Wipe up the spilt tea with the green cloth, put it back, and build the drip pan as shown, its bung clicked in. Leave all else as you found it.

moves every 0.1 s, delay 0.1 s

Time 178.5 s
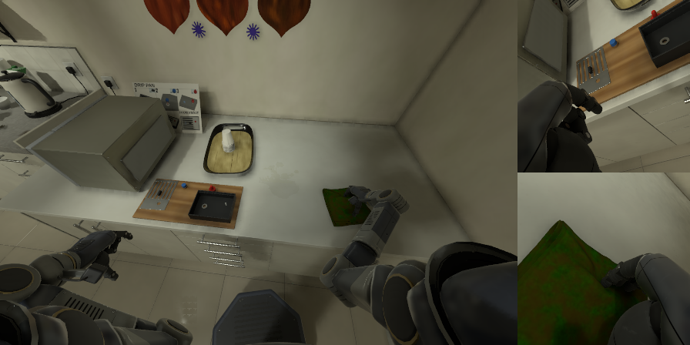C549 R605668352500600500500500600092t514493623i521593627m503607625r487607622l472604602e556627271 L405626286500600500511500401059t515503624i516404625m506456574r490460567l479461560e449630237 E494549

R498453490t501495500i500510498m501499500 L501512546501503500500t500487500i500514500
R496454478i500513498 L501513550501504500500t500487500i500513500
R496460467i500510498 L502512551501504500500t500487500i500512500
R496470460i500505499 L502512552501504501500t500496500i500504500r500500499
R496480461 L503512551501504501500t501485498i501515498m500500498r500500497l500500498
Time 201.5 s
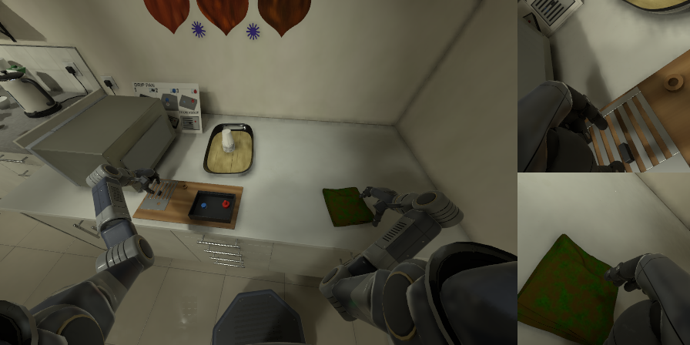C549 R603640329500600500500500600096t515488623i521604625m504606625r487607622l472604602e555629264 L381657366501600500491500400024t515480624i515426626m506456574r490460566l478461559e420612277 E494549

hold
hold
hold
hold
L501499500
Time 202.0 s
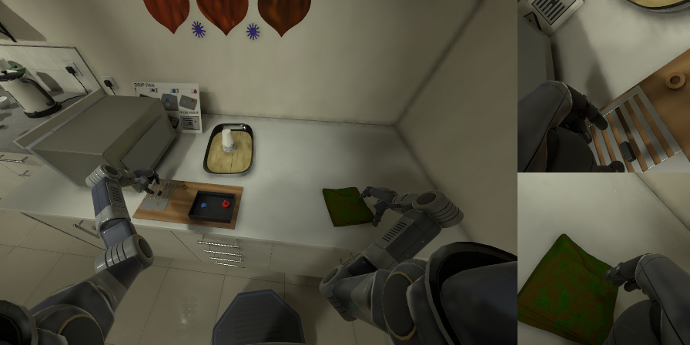C549 R603640329500600500500500600096t515488623i521604625m504606625r487607622l472604602e555629264 L381657366500600500491500400024t515480624i515426626m506456574r490460566l478461559e420611278 E494549

hold
L501499499
hold
hold
hold
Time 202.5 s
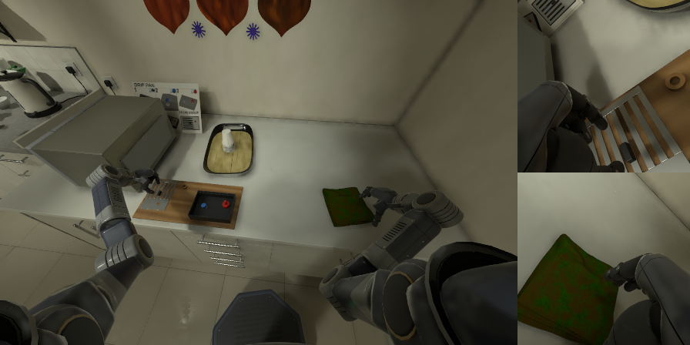C549 R603640329500600500500500600096t515488623i521604625m504606625r487607622l472604602e555629264 L381657366500600500491500400024t515480624i515426626m506456574r490460566l478461559e420611278 E494549

L501508499t500498500i500504499
L501516498500499500500t501494500i501508499m500500498r500499498l501500499
L500518498t500499500i500503500m499500500r500499500l501500500
L500516498t500494499i500506499m500500499r500500499l500500499
L500513498t500502500i500497500m500500501r500500501l500500501
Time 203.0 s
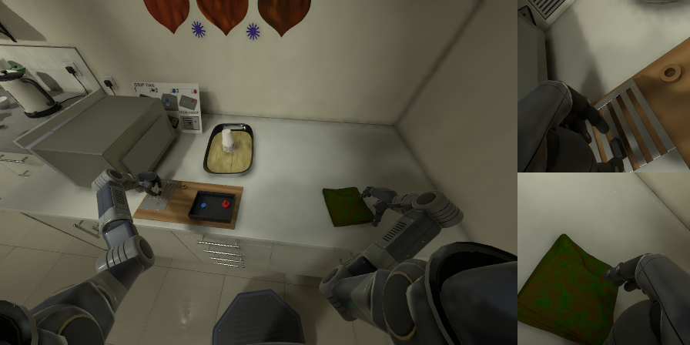C549 R603640329500600500500500600096t515488623i521604625m504606625r487607622l472604602e555629264 L381664366501600500492500400018t515477624i515431625m506457573r490459565l479461559e420612277 E494549

L500510498500499501500i500497500m500500501
hold
hold
L500499499
hold
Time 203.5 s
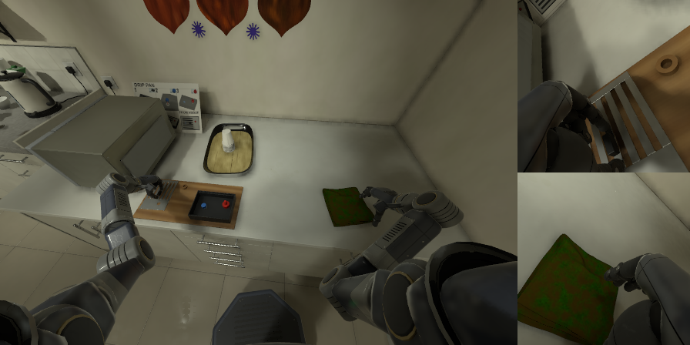C549 R603640329500600500500500600096t515488623i521604625m504606625r487607622l472604602e555629264 L381667365500600500493500400021t515478624i515428625m506457574r490460566l479461560e421612277 E494549

Lt500497500i500503500
Lt500496500i500504500
hold
Lt500496500i500504500
Li500504500
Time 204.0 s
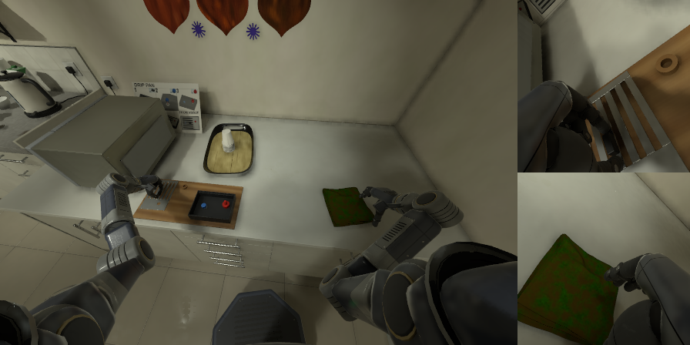C549 R603640329500600500500500600096t515488623i521604625m504606625r487607622l472604602e555629264 L381667365500600500493500400015t515474624i516431625m506457574r490460566l479461560e421612277 E494549

Lt499497500
Lt500497500i500504500
Lt500497500i500499500
Lt500497500i499499500
Lt500494499i500508498m500500499r500500499l500500499
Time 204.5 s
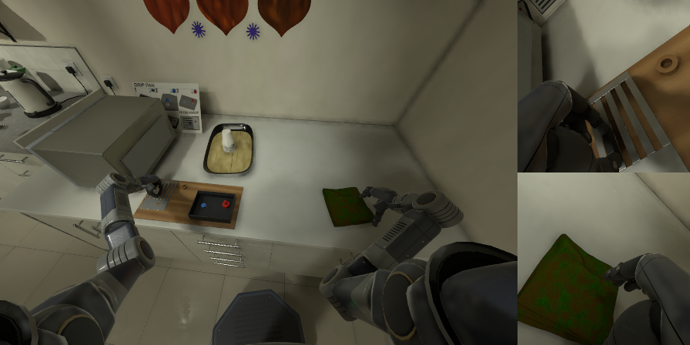C549 R603640329500600500500500600096t515488623i521604625m504606625r487607622l472604602e555629264 L381667365500600500493500400011t515471624i516433626m506457574r490460566l479461560e421612277 E494549

Lt501486496i502517495m500500497r500500497l500500497
Lt502479492i504523492
Lm500500497r500500497
Lt502479492m500500497r500500497l501499498
Lt502479493i503522492m500500497l501499498
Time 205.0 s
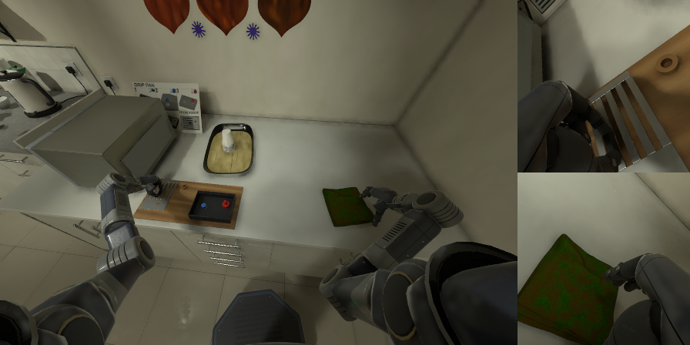C549 R603640329500600500500500600096t515488623i521604625m504606625r487607622l472604602e555629264 L381667365500600500493500400008t515469624i517436625m506457571r490460563l479461557e421612277 E494549

Li502522492m500500497r500500497l501499498
Lm500500497r500500497l500500498
L501497499
L501487499m500500497r500499497l500500498
L501475499
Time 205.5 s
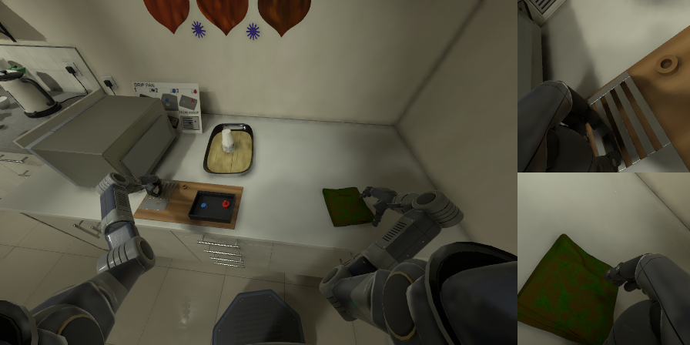C549 R603640329500600500500500600096t515488623i521604625m504606625r487607622l472604602e555629264 L381667365500600500493500400008t515469624i515436625m506456566r491460559l479460553e421612277 E494549

L507466497500496500500
L516465495500491500500m500499498r499499499l500499499
L531476491500483500500
L542489488500476500500
L548496486500473500500m500499499r500499499l500499499
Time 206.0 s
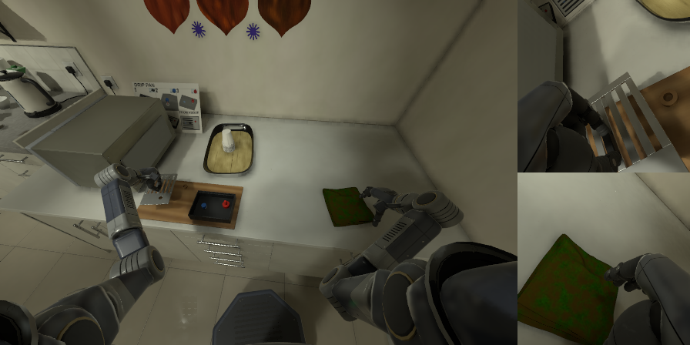C549 R603640329500600500500500600096t515488623i521604625m504606625r487607622l472604602e556629264 L391652363500600500512500401008t515469624i515436625m506456563r490458557l478459552e427617273 E494549

L548497487500472500500
L547498487500471499500
L547498487500472499500
L547499487499472500500
L547501486499472500500
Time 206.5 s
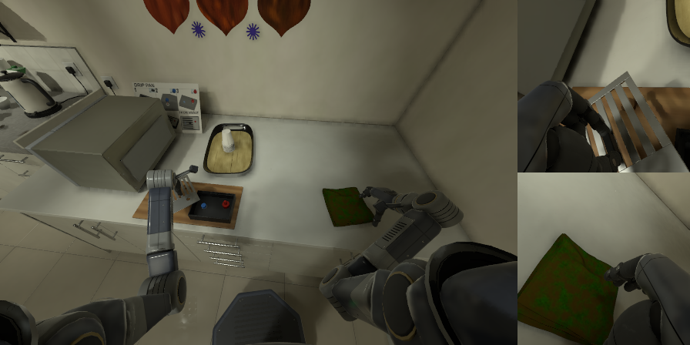C549 R603640329500600500500500600096t515488623i521604625m504606625r487607622l472604602e555629264 L416651356500600501560501420009t515469624i515436625m506455562r490457556l478458551e442626261 E494549

L547502486499472500500
L547503487499472500500
L546504488499473500500
L544504488499474500500
L538503489499477500500
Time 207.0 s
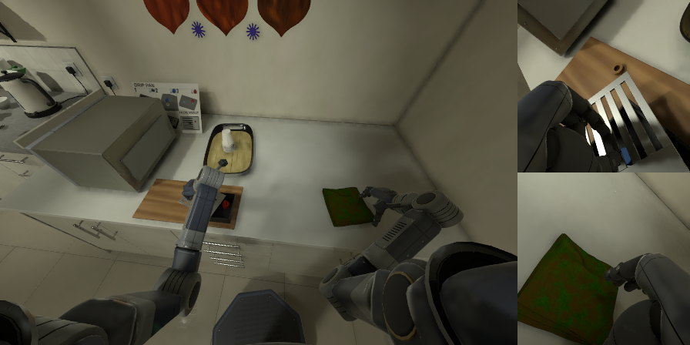C549 R603640329500600500500500600096t515488623i521604625m504606625r487607622l472604602e555629264 L442652349500600501592500461009t515469624i515436625m506455562r490457556l478458551e450625263 E494549

L532503490499481500500
L524502492499485500500
L517501495499490500500
L508501497499495499500
L502500498500498499500
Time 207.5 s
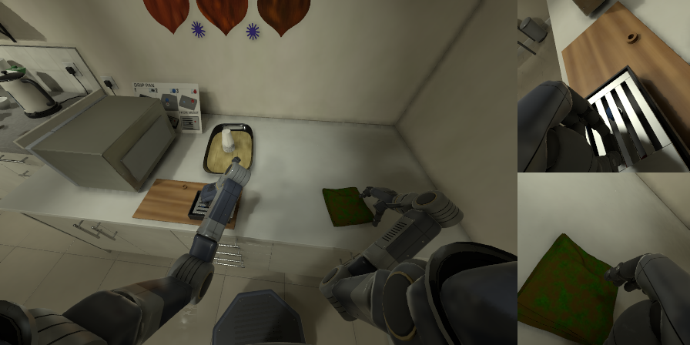C549 R603640329500600500500500600096t515488623i521604625m504606625r487607622l472604602e555629264 L456654346499600500599501489009t515469624i515436625m506455562r490457556l478458551e458622270 E494549

hold
hold
hold
hold
hold
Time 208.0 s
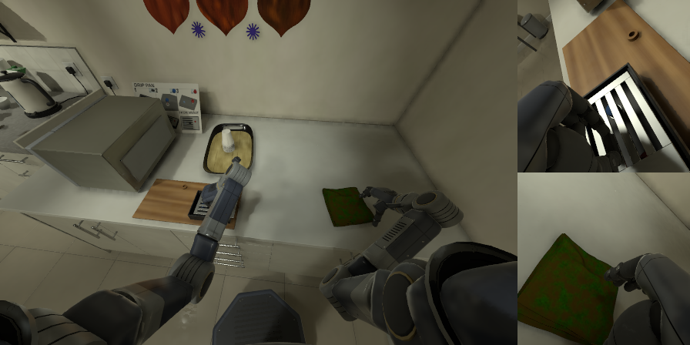C549 R603640329500600500500500600096t515488623i521604625m504606625r487607622l472604602e555629264 L456654345500600500599500490009t515469624i515436625m506455562r490457556l478458551e458621270 E494549

L498500499
hold
hold
hold
L493497500504500498500
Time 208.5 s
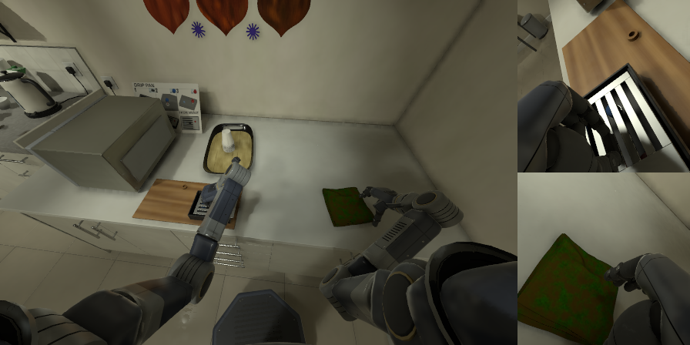C549 R603640329500600500500500600096t515488623i521604625m504606625r487607622l472604602e555629264 L455654345500600500599500490009t515469624i515436625m506455562r490457556l478458551e458621270 E494549

L487497500508501495500
L485498500509501495500
L487498500508500496500
L492501499505500497500
L497505498
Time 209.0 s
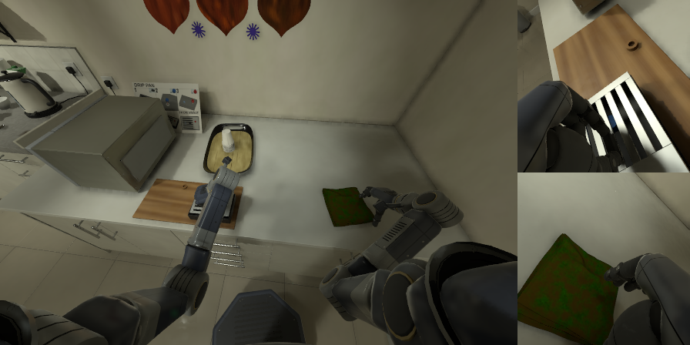C549 R603640329500600500500500600096t515488623i521604625m504606625r487607622l472604602e555629264 L450653347507599513599495489009t515469624i515436625m506455562r490457556l478458551e455624264 E494549

L499504499
L498501499
L495500499
L494499498501500500500
L496500498501500502500
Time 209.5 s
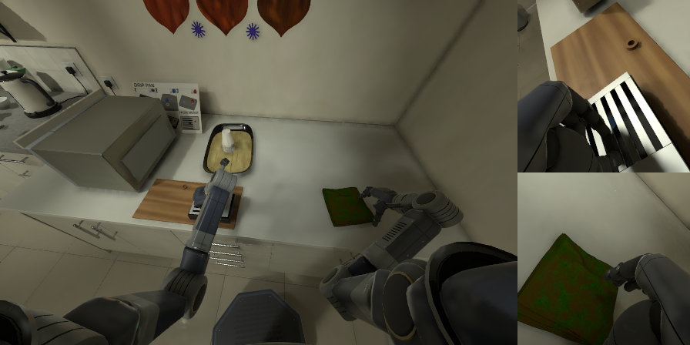C549 R603640329500600500500500600096t515488623i521604625m504606625r487607622l472604602e555629264 L449655346507599513599494488009t516470624i515437625m506455562r490457556l478458551e454625263 E494549

L498501498500499503500i503519493
L499502498500499503500
L500502498500500503500
L500502496
L500501495498500501500
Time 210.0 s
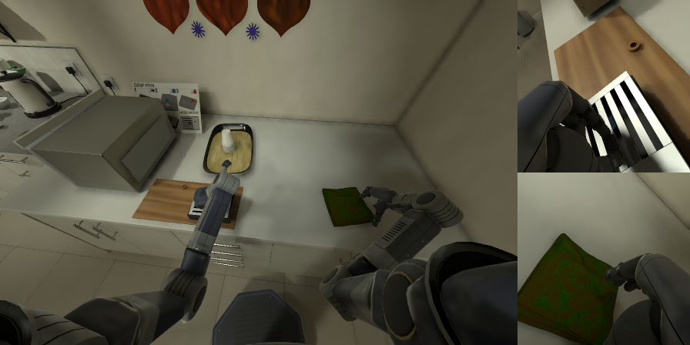C549 R603640329500600500500500600096t515488623i521604625m504606625r487607622l472604602e555629264 L449656346503599514599499489009t516470624i515437625m506455562r490457556l478458551e454625262 E494549

L499503497496500501500
L500505500493500501500
L500506501491499501500
L500506502492499501500
L499503500495500500500
